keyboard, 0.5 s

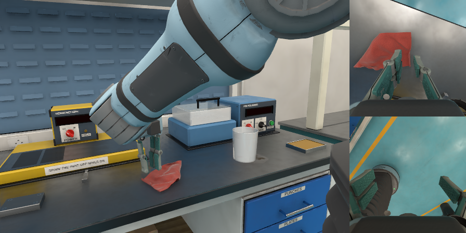R 833 156 412, 0 100 0, 93 0 -37, 120. L -82 270 607, 4 100 1, -76 3 -65, 24. Camera 339, -1 21 98, 100 4 0

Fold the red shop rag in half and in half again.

L> d2 f21 s1 z6
